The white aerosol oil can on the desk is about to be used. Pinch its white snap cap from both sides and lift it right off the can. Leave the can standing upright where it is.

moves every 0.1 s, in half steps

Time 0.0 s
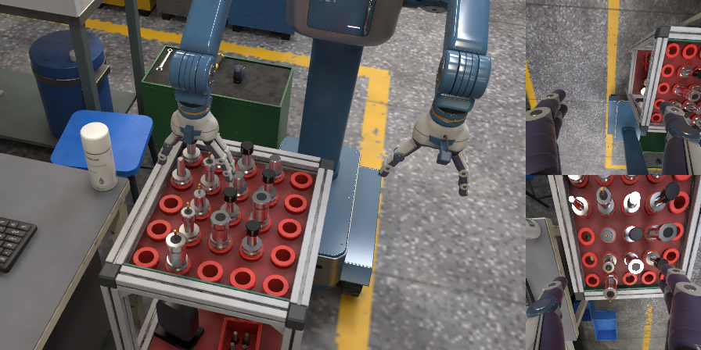C545 R477710461501600500598499478126t500425646i512574647m488574647e494616537 L587688436500600500402500521126t500575645i512426647m488426647e605609518

R501498506t500501500i500499500m500499500 L501498506t500499500i500501500m500501500
R489496510498504501500t500512500i500488500m500488500 L494496507497504503500t500489500i500511500m500511500
R474496523495508503500 L485502511493508511500t500491503i500507502m500507502
R453496540491512504500t500511499i500489499m500489499 L472504516488514518500t500497500i500504500m500504500
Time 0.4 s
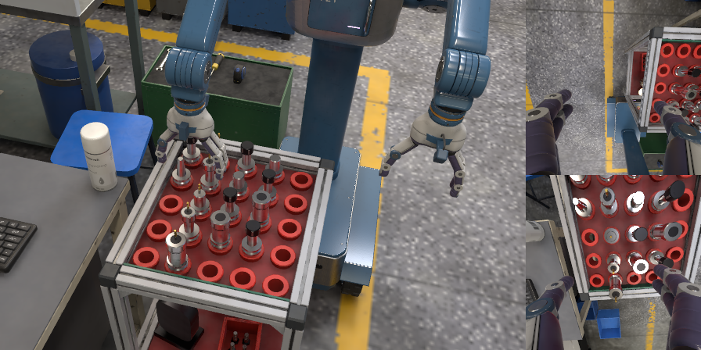C545 R473709463499600498597500474109t500436646i512562647m488562647e492614539 L584688437495600497403496525116t500567647i512433648m488433648e605607519

R435494554488516505500t500507499i500496499m500496499 L458504519484520523500t500499499i500503499m500503499
R421494563488518507500t500506500i500496500m500496500 L447506522481522526500t500500498i500502499m500502499
R416494566488520507500t500500501i500497500m500497500 L439510522483522529500t500498499i500503499m500503499
R416496566490520508500t500509502i500487501m500487501 L435512523483524529500t500496501i500503501m500503501
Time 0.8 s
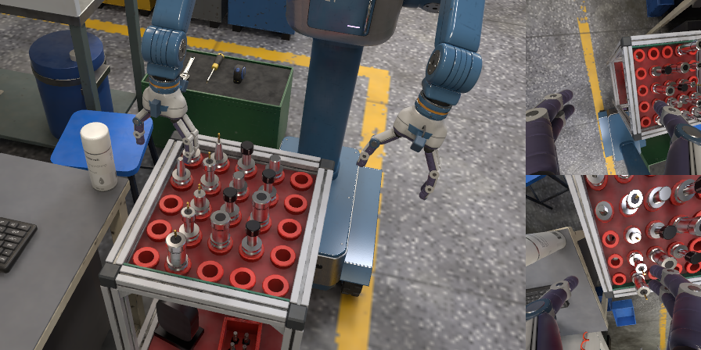C545 R457709475495599489592500461100t500441646i512558647m488558647e480606550 L572690440475596487411482542112t500566646i512437647m488437647e604602525

R414496568490520508500t500501500i500498500m500498500 L435514523483524529500t500483503i500514502m500514502
R413494570490520508500t500504500i500496500m500496500 L435512523483524529500t500499500i500501500m500501500
R413494572490520508500t500498499i500504500m500504500 L434510525483522529500t500494500i500505500m500505500
R412494575489522510500 L434512525482522531500t500507498i500493499m500493499
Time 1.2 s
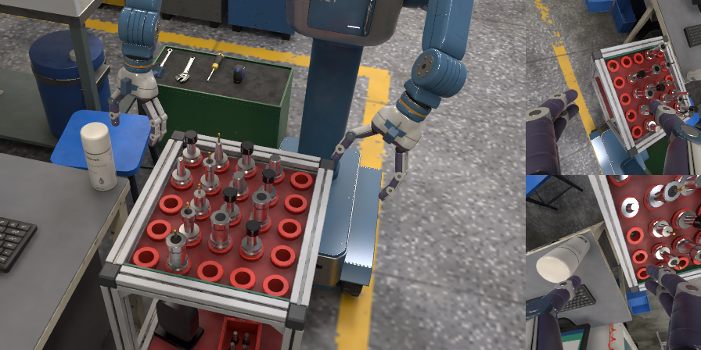C545 R439708488489598482586500449093t500444646i512554647m488554647e463604567 L557693444454587481424473559099t500559647i512443648m488443648e601600528

R412494575489522510500i500503500m500503500 L434514525482524531500i500495499m500495499
R417496573492522508500 L441512523483524529500
R419496573492522508500 L448512520483524529500
R433496564494520509500 L461508515483520527500
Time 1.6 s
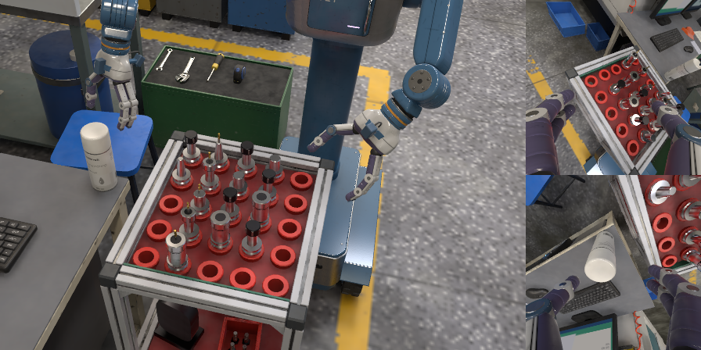C545 R424708500482595476579499439095t500443646i512556647m488556647e444612589 L546696447437575481439468573108t500563646i512438647m488438647e598602527

R451496552494516507500 L472504512487516521500
R470496538497512505500 L484502508490512516500
L494500507
R496498518
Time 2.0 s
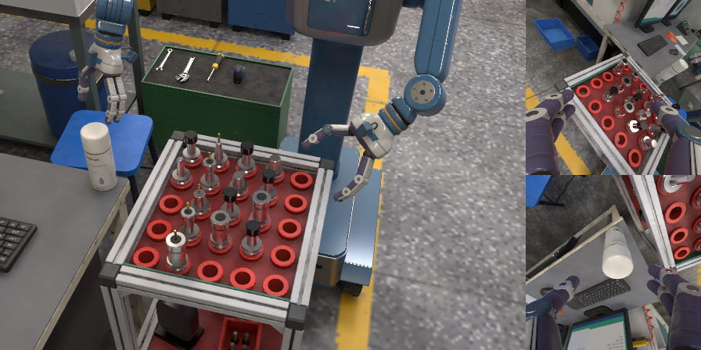C545 R417708505477594474574499433095t500443646i512556647m488556647e438620599 L542696448428567481449467580109t500564646i512437647m488437647e599604524

hold
hold
hold
hold
R500496518 L500498508
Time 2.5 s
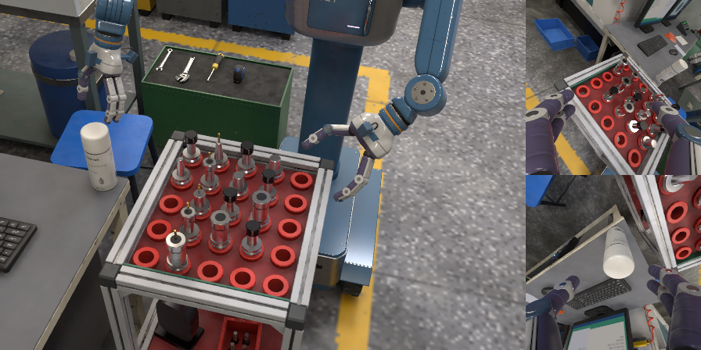C545 R417708505477594475574500433095t500443646i512556647m488556647e438620598 L542696448428567481449467580109t500564646i512437647m488437647e599603524

R499496520 L500498510
hold
hold
hold
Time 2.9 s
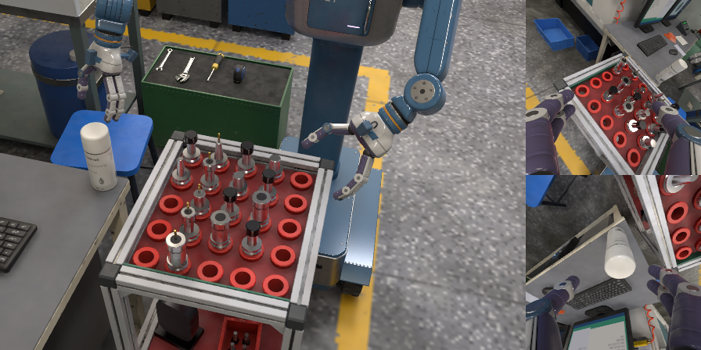C545 R416707505477594475574500433095t500443646i512556647m488556647e437621600 L542696449428567481449467580109t500564646i512437647m488437647e599603525

R505510503t500505500i500498500m500498500
R507524496t500506500i500491500m500491500
R502544492i500496500m500496500
R496556493i500496500m500496500
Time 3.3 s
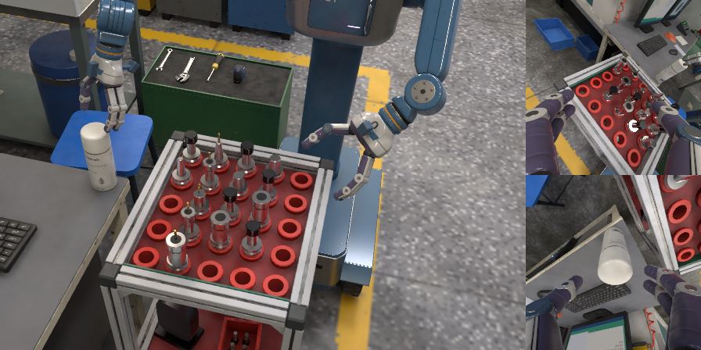C545 R417715502477594475574500432085t500449646i512550647m488550647e439618592 L542696449428567481449467580109t500564646i512437647m488437647e599603525

R491558496i500497500m500497500
R490552500
R493540502t500502500
R497526505t500501500
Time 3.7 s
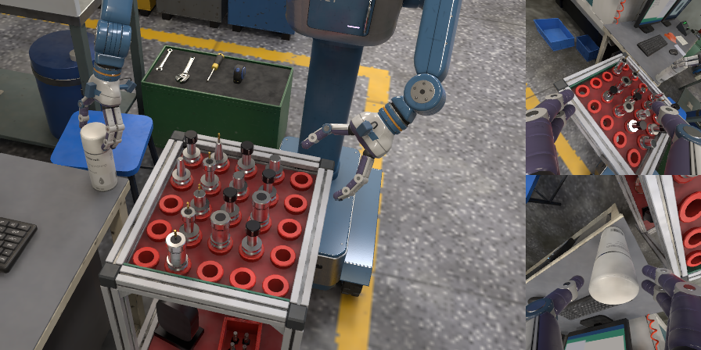C545 R415725499477594475574500432081t500450646i512548647m488548647e441620583 L542696449428567481449467580109t500564646i512437647m488437647e599603525

R498512510t500509500i500493500m500493500
R501502513t500503500i500498500m500498500
Rt500510499i500492499m500492499
Rt500502500i500495500m500495500
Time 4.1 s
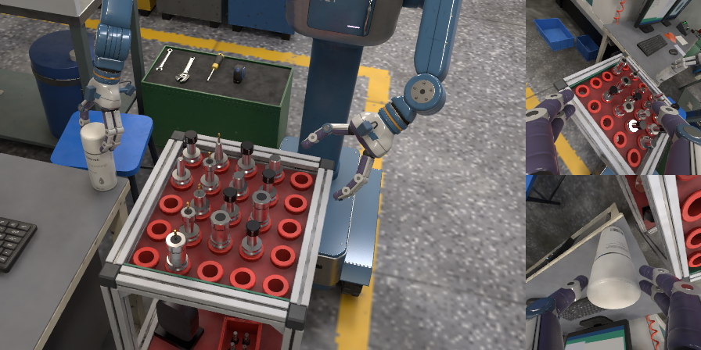C545 R414726499477594475574500432068t500457646i512542647m488542647e441621581 L542696449428567481449467580109t500564646i512437647m488437647e599603525

Rt500508500i500488500m500488500
Rt500501500i500499500m500499500
Rt500510499i500494499m500494499
Rt500522495i500485497m500486497
Rt500533490i500475494m500475494
Rt500533490i500474494m500474494
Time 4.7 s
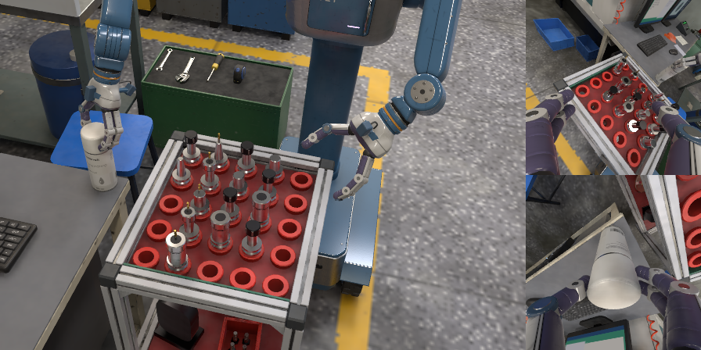C545 R414726499477594475574500432057t500463645i512537646m488537646e441621581 L542696449428567481449467580109t500564646i512437647m488437647e599603525

Rt500534489i500471493m500472493
hold
Rt500534489
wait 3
R503496511
hold
hold
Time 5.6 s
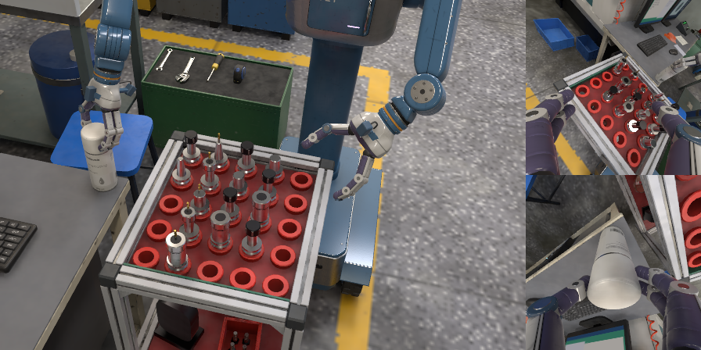C545 R415726499477594475574500432057t500463645i512537646m488536646e441621581 L542696449428567481449467580109t500564646i512437647m488437647e599603525

hold
R501480513 L492500508496506507500
R501460513 L481502510492512515500
R503440513 L470506513487518521500
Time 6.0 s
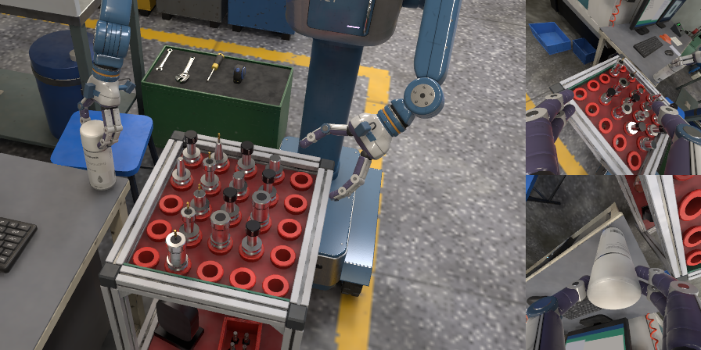C545 R414723498477594475574500432057t500463645i512537646m488536646e441619582 L540697449424563483454467582109t500564646i512437647m488437647e599605523

R503424515 L463506516484522525500
R503410513 L454508520483522527500
R508402510 L446510520483522529500
R518402504 L442510519483522529500
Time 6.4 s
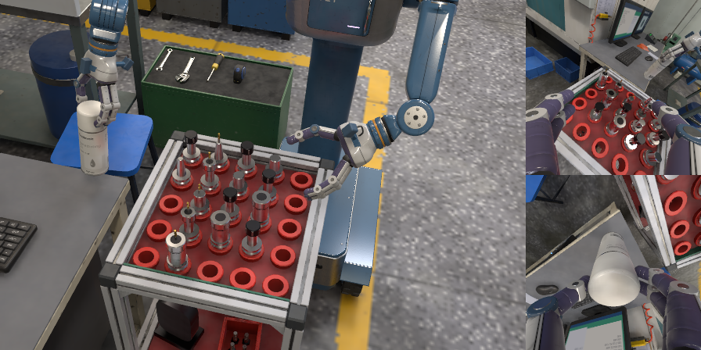C545 R415706498477594474574500433056t500463645i512537646m488536646e443614589 L530698452412546489474471592109t500564646i512437647m488437647e595612518

R530402497 L440512520483524529500
R544412488 L441510521483524529500
R559422479 L441510521483522529500
R573440472 L441510521485522529500
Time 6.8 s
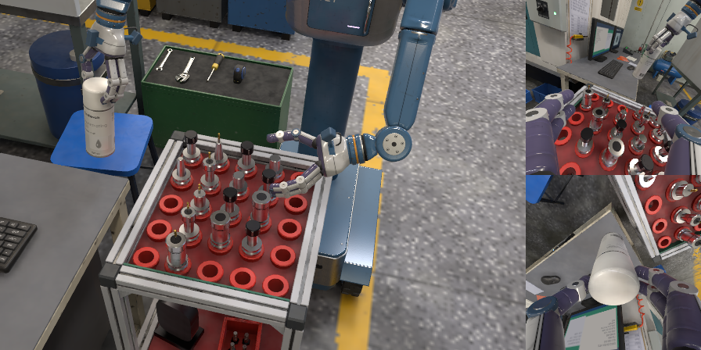C545 R424687494477594475574500432056t500463645i512537646m488536646e454602588 L516701455403526501495480598109t500564646i512437647m488437647e589625513

R580456466 L441510523485524529500
R585472463 L441508521483522529500
R589482462 L441506521483522527500
R591488462 L439504524486518523500
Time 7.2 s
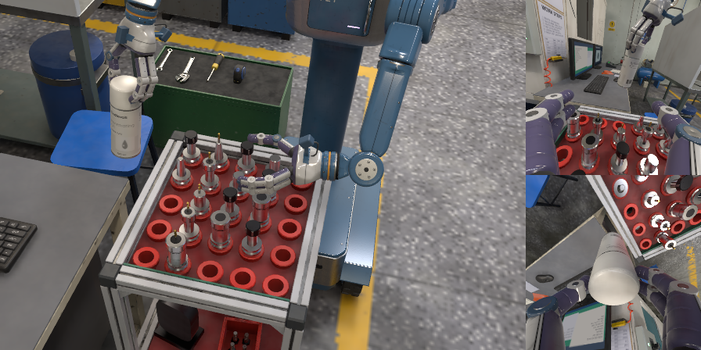C545 R442680485476594475574501432056t500463645i512537646m488536646e472592577 L503703459402507516515493599109t500564646i512437647m488437647e583641509

R594492461 L441504525489514518500
R594494459 L442500527493508511500
R592492458498498500500 L445498524499502506500t500494500i500506500m500506500
R589492462 L453496524i500511500m500511500
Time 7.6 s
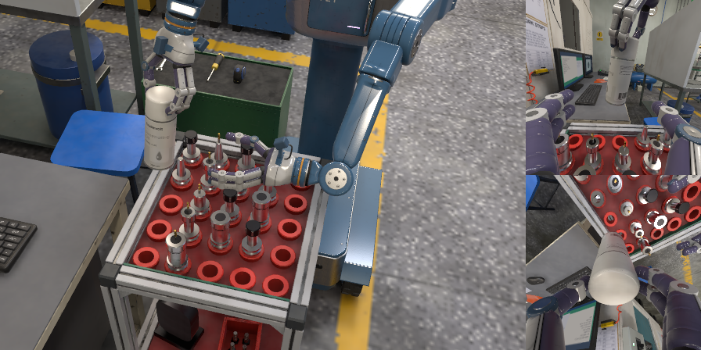C545 R461679475476594475574501432056t500463645i512536646m488536646e493589567 L490704462403500523523500597107t500563646i512438647m488438647e578653510

R585492463 L463496524i500505500m500505500
R576492467 L474496521i500505500m500505500
R564494472 L484494517i500503500m500503500
R548494481 L492494515t500498500
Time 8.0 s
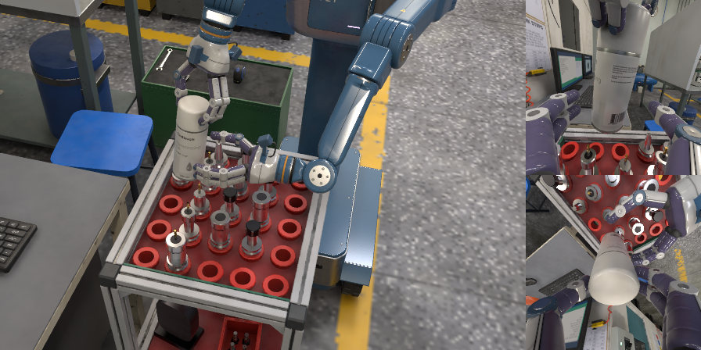C545 R477678468476594475574501432056t500463645i512536646m488536646e508591561 L483704464403499522522499597094t500558646i512446647m488446647e574656512

R534494488 Lt500497500
R517496496 Lt500499500
Lt500495500i500505500m500505500
Lt500497500i500501500m500501500
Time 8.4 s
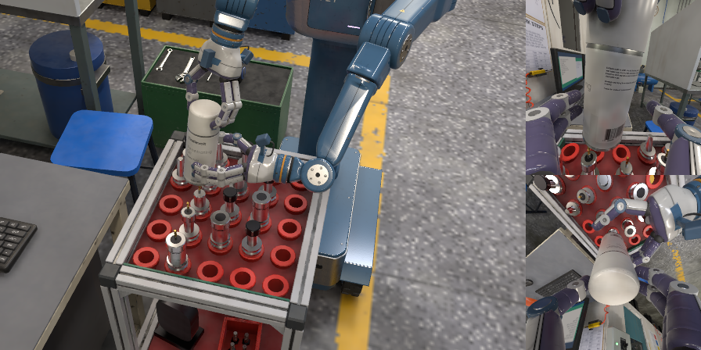C545 R482678465477594475574500433056t500463645i512536646m488536646e512592559 L482704464402499522522500598089t500555646i512449647m488449647e574656512

R502496507 Lt500494500i500504500m500504500
Lt500500499i500498500m500498500
R503496505 Lt500501500
hold
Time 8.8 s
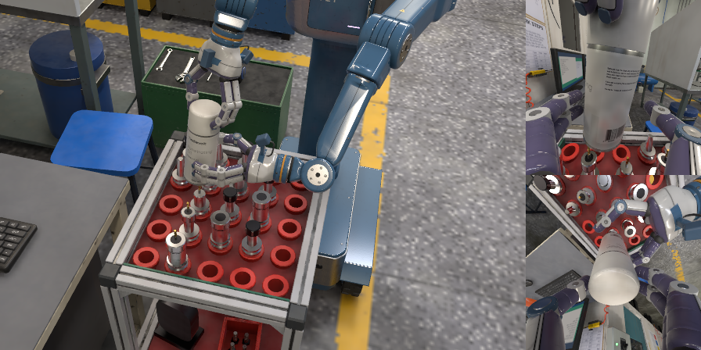C545 R482678465477594475574500433056t500463645i512536646m488536646e512592559 L482704464402499522522500598087t500553645i512449647m488449647e574656512

L507496514
L507496512
hold
hold
hold
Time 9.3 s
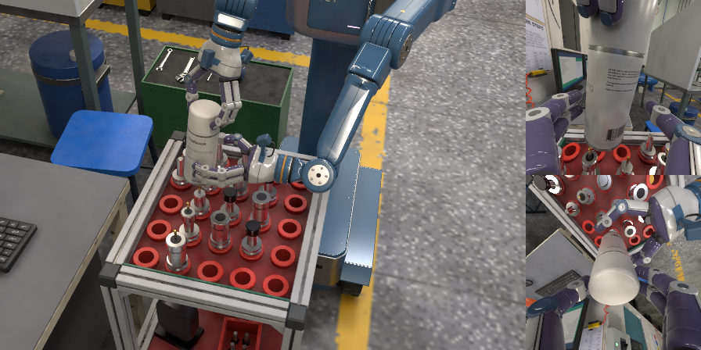C545 R482678465477594475574500433056t500463645i512536646m488536646e512592559 L483704464402499522522500598088t500553646i512449647m488448647e574656512

R500494502506500493500 Lt500496500i500502500m500502500
R498492500509500488500 Lt500488500i500508500m500508500
R496492499510500486500 L505498515t500494500i500505500m500505500
R496494501509500490500 Li500504500m500504500
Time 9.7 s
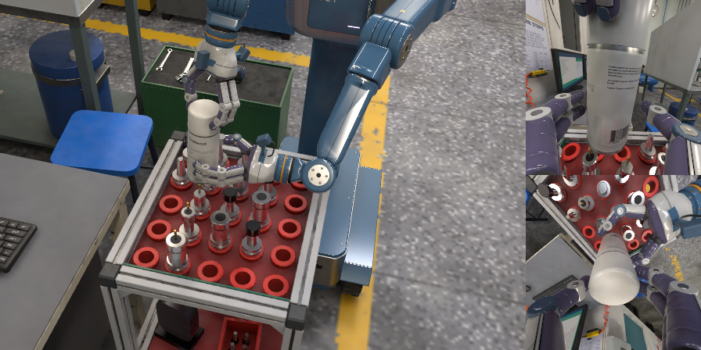C545 R481677464484597480574499433056t500463645i512536646m488536646e507593557 L483704464402499522522500598075t500545646i512454647m488453647e574656512

R499494504505500495500
hold
Lt500494500i500507500m500507500
Lt500499500i500505500m500505500
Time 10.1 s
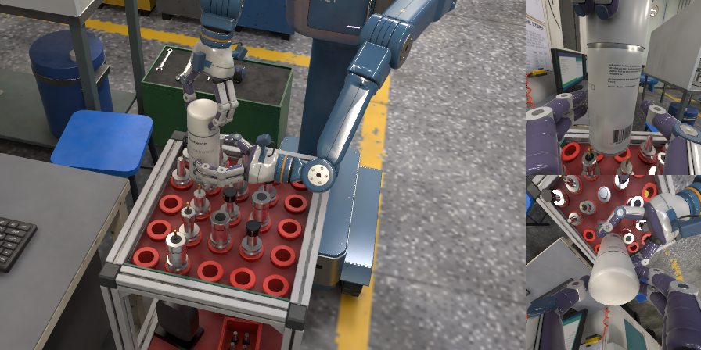C545 R481677464486597483574499432056t500463645i512536646m488536646e506594556 L483704464402499522522500598073t500546646i512455647m488455647e574656512

Lt500492500i500512500m500512500
Lt500489500i500511500m500511500
Lt500489500i500500499m500505500
Lt500494499i500505499m500504499
